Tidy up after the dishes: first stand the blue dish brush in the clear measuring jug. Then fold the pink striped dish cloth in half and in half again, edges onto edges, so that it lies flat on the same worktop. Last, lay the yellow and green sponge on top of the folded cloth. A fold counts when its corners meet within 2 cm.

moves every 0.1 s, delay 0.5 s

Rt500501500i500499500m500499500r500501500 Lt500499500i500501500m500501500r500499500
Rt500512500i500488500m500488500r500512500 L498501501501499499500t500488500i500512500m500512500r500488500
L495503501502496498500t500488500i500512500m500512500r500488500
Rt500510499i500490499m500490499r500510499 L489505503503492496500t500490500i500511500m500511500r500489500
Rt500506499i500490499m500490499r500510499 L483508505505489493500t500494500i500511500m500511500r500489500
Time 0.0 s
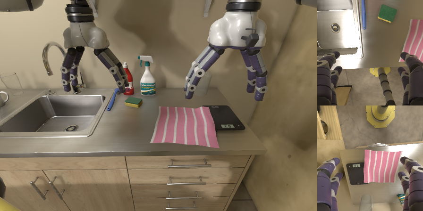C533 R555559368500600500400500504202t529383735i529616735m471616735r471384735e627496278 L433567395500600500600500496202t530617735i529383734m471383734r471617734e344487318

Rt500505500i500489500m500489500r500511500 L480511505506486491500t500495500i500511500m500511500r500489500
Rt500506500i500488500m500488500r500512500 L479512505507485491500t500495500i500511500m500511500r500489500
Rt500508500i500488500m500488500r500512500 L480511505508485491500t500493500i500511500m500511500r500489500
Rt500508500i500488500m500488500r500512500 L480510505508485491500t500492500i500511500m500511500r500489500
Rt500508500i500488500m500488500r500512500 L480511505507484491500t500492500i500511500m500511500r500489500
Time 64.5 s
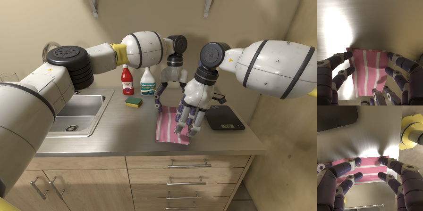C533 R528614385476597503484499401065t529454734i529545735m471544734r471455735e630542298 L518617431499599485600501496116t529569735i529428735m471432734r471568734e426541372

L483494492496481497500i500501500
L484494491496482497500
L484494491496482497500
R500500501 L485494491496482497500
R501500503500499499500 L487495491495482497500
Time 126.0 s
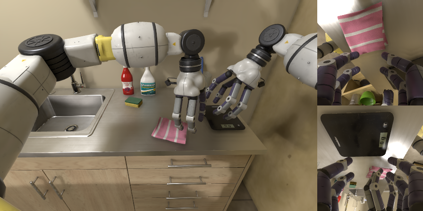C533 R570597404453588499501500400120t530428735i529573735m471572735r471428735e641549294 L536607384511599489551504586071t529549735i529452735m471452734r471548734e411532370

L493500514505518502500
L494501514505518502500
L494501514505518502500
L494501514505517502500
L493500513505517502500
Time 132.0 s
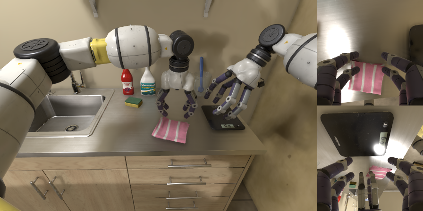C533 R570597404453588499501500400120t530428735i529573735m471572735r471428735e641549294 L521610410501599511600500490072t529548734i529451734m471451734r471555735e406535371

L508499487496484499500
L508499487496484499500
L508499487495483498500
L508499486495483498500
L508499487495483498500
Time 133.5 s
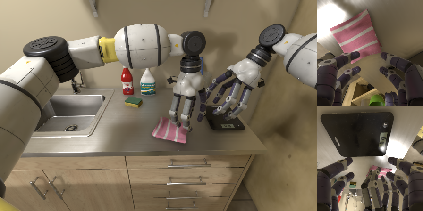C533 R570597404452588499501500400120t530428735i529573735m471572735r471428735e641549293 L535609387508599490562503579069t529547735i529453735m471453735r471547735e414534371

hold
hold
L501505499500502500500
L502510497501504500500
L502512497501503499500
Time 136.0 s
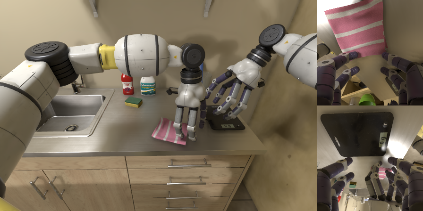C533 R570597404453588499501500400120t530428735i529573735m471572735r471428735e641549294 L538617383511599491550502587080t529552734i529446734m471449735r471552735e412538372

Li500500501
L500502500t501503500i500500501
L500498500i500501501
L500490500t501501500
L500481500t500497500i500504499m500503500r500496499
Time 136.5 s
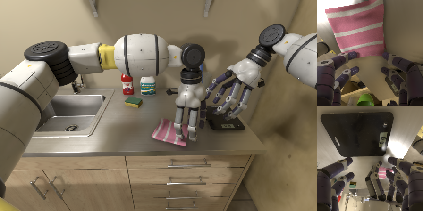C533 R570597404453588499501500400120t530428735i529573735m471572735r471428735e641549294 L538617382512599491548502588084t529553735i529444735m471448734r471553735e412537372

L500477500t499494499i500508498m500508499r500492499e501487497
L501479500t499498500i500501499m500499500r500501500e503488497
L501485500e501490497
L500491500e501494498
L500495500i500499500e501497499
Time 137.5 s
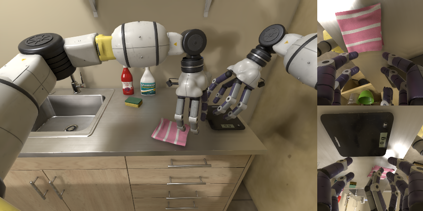C533 R570597404452588499501500400120t530428735i529573735m471572735r471428735e641549294 L538606382512599490548503588080t529553735i529447734m471448734r471552734e412531370

L500507498499502500500
L500513495499504501500t500495500i500505500m500505500r500495500
L500518494499505501500
L500519494499505501500t500495499i500507499m500507499r500493499
L500518495499504500500t500499500i500501500m500501500r500499500
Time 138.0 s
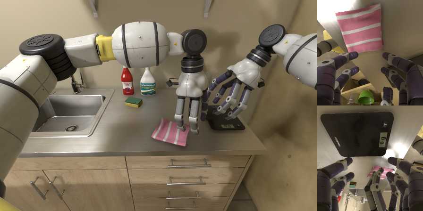C533 R570597404453588499501500400120t530428735i529573735m471572735r471428735e641549294 L538606382512599490548503588080t529553735i529447734m471448734r471552734e412532370

L500513497
L500509499
L500505501
L500504501m500499500
hold
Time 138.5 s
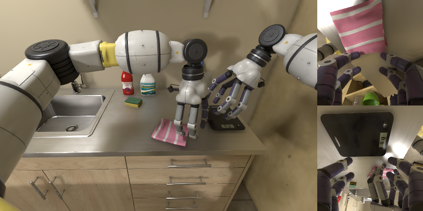C533 R570597404453588499501500400120t530428735i529573735m471572735r471428735e641549294 L538614379510599487555505583064t529545734i529455734m471456734r471544734e413536371

Lt500504500i500498500m500498500r500502500
L500504499499498500500m500498500
L500503499499497500500t500507501i500497500m500497500r500504500
L500503499499497500500t500507501i500496500m500497500
L500503499499497500500t501507501r500502500
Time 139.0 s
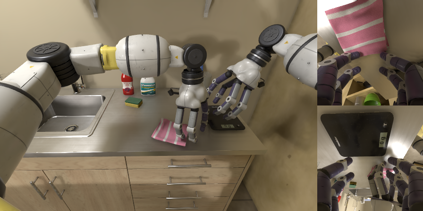C533 R570597404453588499501500400120t530428735i529573735m471572735r471428735e641549294 L538617379510599488556504583066t529545734i529454734m471454734r471546734e413538372

hold
Lt501506501
Lt500505502i500499501
Lt500505502
hold
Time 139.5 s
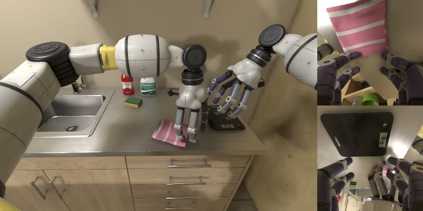C533 R570597404452588499501500400120t530428735i529573735m471572735r471428735e641549294 L539617378511599489552504585072t529548734i529450734m471451734r471550734e413538372

hold
L500500501
L500496500
L500488500i500501499
L500481500t500497499
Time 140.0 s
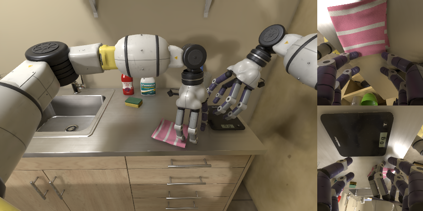C533 R570597404453588499501500400120t530428735i529573735m471572735r471428735e641549294 L539617378511599489552504586075t530550735i529449735m471450734r471550734e412538372

L500477500t500496499
L500480500
L500486500e503489497
L501491500e504493498
Le502497499
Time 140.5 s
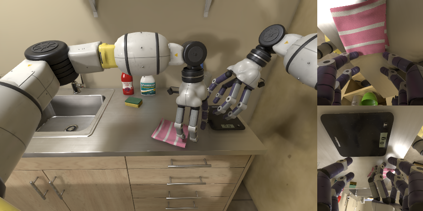C533 R570597404452588499501500400120t530428735i529573735m471572735r471428735e641549293 L538614378511599488552505586079t530554736i529450735m471450734r471550734e412537371

L500499500
hold
hold
L499500502500501500500t500499500m500501500r500499500
L498501504501504501500t500496499i500505499m500505499r500495499
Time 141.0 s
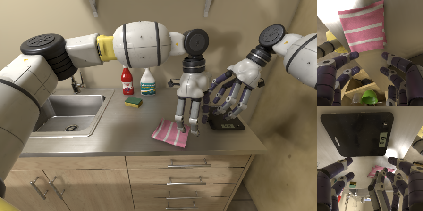C533 R570597404452588499501500400120t530428735i529573735m471572735r471428735e641549294 L539605378511599488552505586075t530551735i529450734m471450734r471550734e413532370

L496502508502508501500t500497500i500502500m500502500r500498500
L495502510503512501500t500497500i500503500m500503500r500496500
L494502513504515501500t500500501i500499501m500499501r500501501
L494503514505517501500t500501500
L493503514505517502500t500501500m500499500
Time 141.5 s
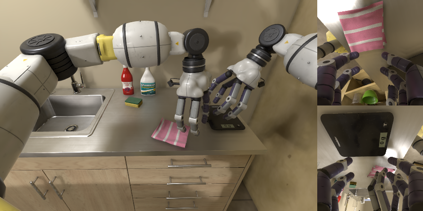C533 R570597404453588499501500400120t530428735i529573735m471572735r471428735e641549294 L538605379511599488553505585074t530550735i529450734m471451734r471549734e413532370

L492503514505517502500
L493503513505517502500i500501500
L493503513505517502500
L494503513505516501500
L494503514505516501500
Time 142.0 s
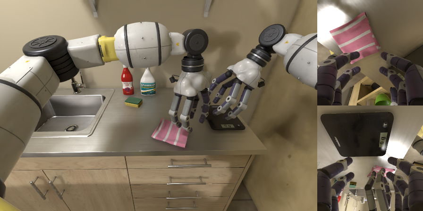C533 R570597404453588499501500400120t530428735i529573735m471572735r471428735e641549294 L535607385506599492573501568070t530548735i529452735m471452735r471547735e414533370

L493503513505517502500
L493503513505516502500
L493503513504517501500
L492503513504517501500e494499500
L492503514505517501500
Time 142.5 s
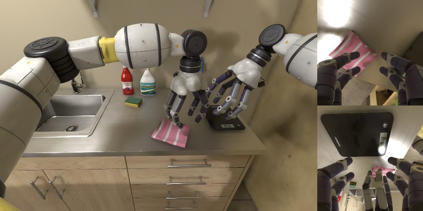C533 R570597404453588499501500400120t530428735i529573735m471572735r471428735e641549294 L531608393502600499591498541070t530548735i529453735m471452734r471547735e414534371

L493502513505516501500
L493503513505516501500
L493503514505516502500
L492505513504515502500
L493508512504514501500
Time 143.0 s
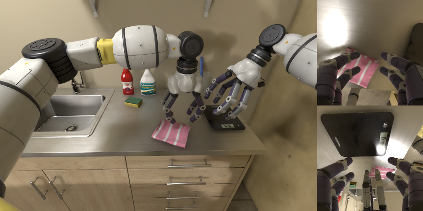C533 R570597404453588499501500400120t530428735i529573735m471572735r471428735e641549293 L527610400500600506600499509070t530548735i529453735m471452734r471547735e412535371

L496512507503508500500
L499513502
L500511500
L499508501
L499505500
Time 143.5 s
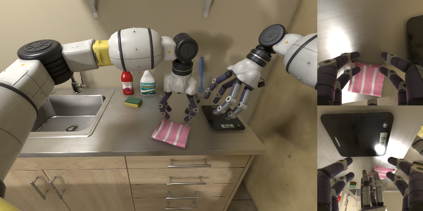C533 R570597404452588500501500400120t530428735i529573735m471572735r471428735e641549294 L523612408501599514598502479070t530548735i529453735m471452734r471547735e408536371

L500505500
hold
Lt500501500i500498500m500498500r500502500
L498504501r500503500
L498504501500501501500t500503500i500496500m500496501r500505501
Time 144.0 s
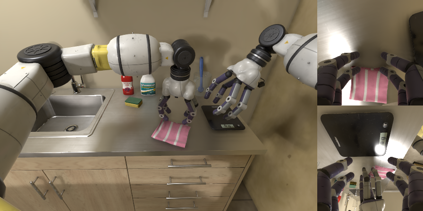C533 R570597404452588500501500400120t530428735i529573735m471572735r471428735e641549294 L522617409502599515597502474070t530548735i529453735m471452734r471548735e406539372

L498504502500502500500r500505501
L498504502i500498500m500495501r500505501
hold
Lm500495501r500504501
Lm500494501
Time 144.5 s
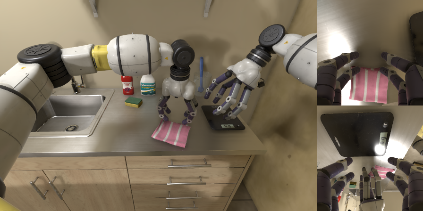C533 R570597404453588499501500400120t530428735i529573735m471572735r471428735e641549294 L522617409502599515597502474072t530549735i529451735m471452734r471548734e405539372

Lr500504501
Lm500494501
hold
Lt500502500i500498500m500493501r500506501
L499504501501501500500
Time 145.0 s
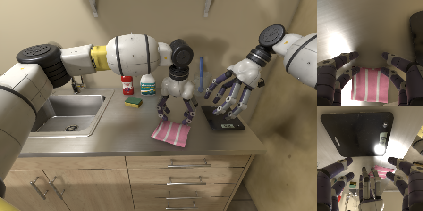C533 R570597404453588499501500400120t530428735i529573735m471572735r471428735e641549294 L522617410502599514596502472076t530551735i529449735m471451734r471551734e404540372

L498504501m500493501r500507501
hold
hold
L500501500
L500497500
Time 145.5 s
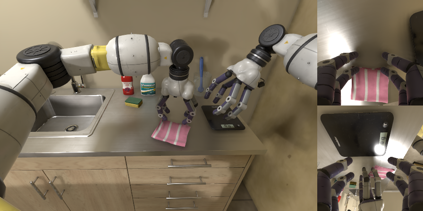C533 R570597404453588499501500400120t530428735i529573735m471572735r471428735e641549294 L522617410502599514596502472078t530552735i529448735m471448734r471551734e405540372

L501489499r500504501
L502482497500497500500t500495500i500505500m500503499r500497500
L505484492498491500500m500505499r500495499e507487497
L507492487496485499500t500495500i500505500m500506499r500494499e510490498
L509497484495482499500t500498500m500505500r500495500e511495499
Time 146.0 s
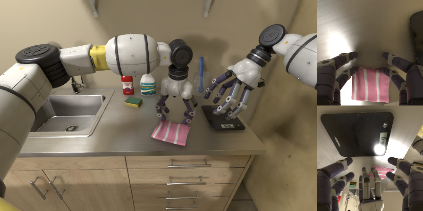C533 R570597404453588499501500400120t530428735i529573735m471572735r471428735e641549294 L521617410502599515596502471080t530552735i529447735m471444735r471555735e404540372

L508500484495482499500m500505500r500495500e510499500
L508500484495483499500m500505500r500495500e509499500
L508500484495483499500t500498499i500504499m500502499r500497499e507500500
L507500485495483499500t499500500i500501500m500502500r500498500e506500500
L507500485495482499500e505500500
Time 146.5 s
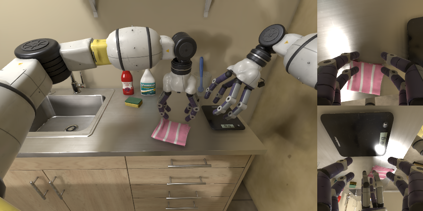C533 R570597404453588499501500400120t530428735i529573735m471572735r471428735e641549294 L523611406502599512599500488069t530547735i529452735m471448734r471552734e406535371

L508500485495483499500e505501500
L508500484495483499500i500499500
L508500485495483499500t501500500
L507499485495482498500
L507499485495482498500
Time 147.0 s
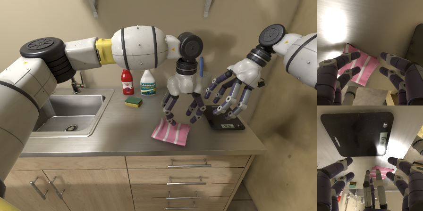C533 R570597404453588499501500400120t530428735i529573735m471572735r471428735e641549294 L527611397501600504598498521066t529546734i529454734m471453734r471547734e411534371

L507500485495483498500
L508500484495483498500
L507500483494483499500
L507500485495484499500
L507500487496486498500
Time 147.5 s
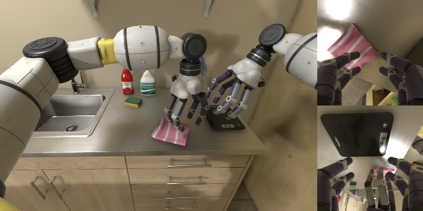C533 R570597404452588499501500400120t530428735i529573735m471572735r471428735e641549294 L532610388504600496584499554068t530547735i529453734m471453734r471546734e413534371

L505500490497489499500
L502499494497494499500
L501500497498498499500
hold
hold
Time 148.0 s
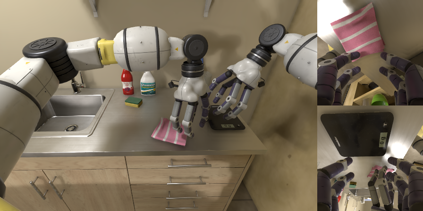C533 R570597404452588499501500400120t530428735i529573735m471572735r471428735e641549294 L536610379508599490563503578068t530547735i529453734m471453734r471546734e413534371

hold
L500502500
L500505500
L500510500
L500513500
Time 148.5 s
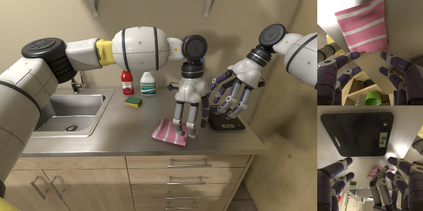C533 R570597404452588499501500400120t530428735i529573735m471572735r471428735e641549294 L537610377511599488556504583068t530547735i529453734m471453734r471546734e412535371

L500513500
L500509500
L500507500
L500506500
L500505500
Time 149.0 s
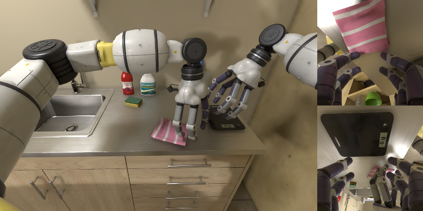C533 R570597404453588499501500400120t530428735i529573735m471572735r471428735e641549294 L537613377511599488557504582068t530547735i529453734m471453734r471546734e412536371

L500505500
hold
Lt499504500i500498500m500498500r500502500
L500504499499498500500t499504501
L500504498499497500500t500505501
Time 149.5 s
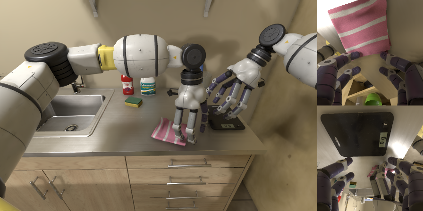C533 R570597404453588499501500400120t530428735i529573735m471572735r471428735e641549294 L537617377511599488557504582067t530546734i529453734m471453734r471546734e411538372

hold
Lt500505501i500498501
hold
hold
L500504499498499500500t500506501i500496500m500498500r500502500
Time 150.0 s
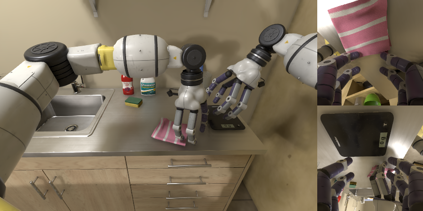C533 R570597404452588499501500400120t530428735i529573735m471572735r471428735e641549294 L537617377511599489555503584068t529546734i529452734m471452734r471548734e411538372

L500504498499498500500t500508501i500493500m500497500r500504500
L500504498499497500500t501509501r500503500
Li500495500e499499500
L500504500t501507502i500496501
hold
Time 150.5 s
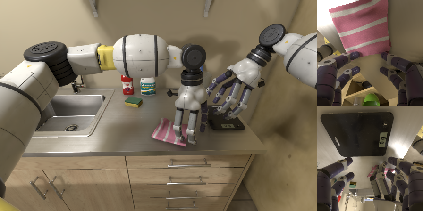C533 R570597404453588499501500400120t530428735i529573735m471572735r471428735e641549294 L537617377511599489554503584070t529548734i529452734m471451734r471548734e411538372

Lt500503501i500499500m500501500r500499500
Lt500497499i500506499m500505499r500494499
Lt500496499i500508499m500508499r500492499
L500501500t500497500i500506500m500504500r500496500
L500497499498499500500t500500501i500499500m500497500r500504500
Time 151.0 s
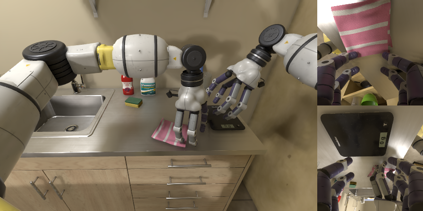C533 R570597404452588500501500400120t530428735i529573735m471572735r471428735e641549294 L538617376511599490551503586081t530553735i529446735m471449734r471551734e411537372

L500490500t500503501i500496501m500492501r500508501
L499483502500501500500t499500500i500500501m500499500r500501500
L497484506501507501500t500496500i500506500m500506500r500493500
L496490511503513501500t500493499i500511499m500512499r500488499
L495496515504517502500t500498499i500503499m500501500r500499500
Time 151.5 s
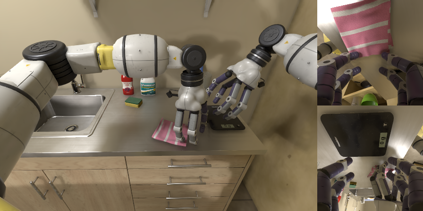C533 R570597404452588499501500400120t530428735i529573735m471572735r471428735e641549294 L538617376511599490551503586072t530550734i529452734m471455734r471545734e411537371

L493499516504518502500t500501500i500497500m500496501r500504501
L494500514504517502500r500506501
L494501514505516502500
L494500514505517502500
L493500514505517502500t500499500
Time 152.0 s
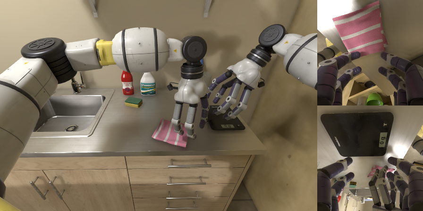C533 R570597404453588499501500400120t530428735i529573735m471572735r471428735e641549293 L536611379509599490562502579064t530546734i529457734m471458734r471542734e411535371

L493500514505516501500
L494500514505516501500
L494500514505517502500e500496499
L494500514505517502500e500496499
L494500514504516502500e498497499
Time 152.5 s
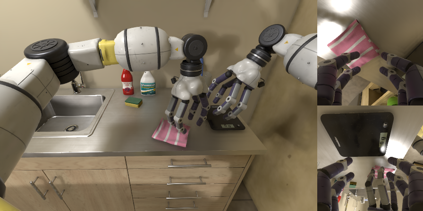C533 R570597404453588499501500400120t530428735i529573735m471572735r471428735e641549294 L532611387504600495584499554070t529548734i529452734m471453735r471547735e413535371

L493500515504516502500e497500500
L493500514505517501500e495499500
L494501513505517501500e494500500
L493500514505517502500
L493500515505516502500
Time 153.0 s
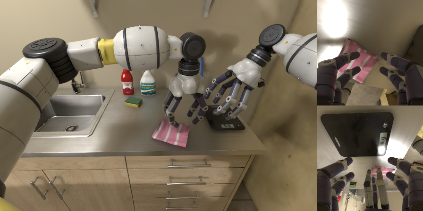C533 R570597404453588499501500400120t530428735i529573735m471572735r471428735e641549294 L529611395501600503597499524070t529547734i529452734m471453735r471547735e412535371

L493500513504515501500
L494500512504513501500
L496500509503510501500
L498501505502506501500
L499501502
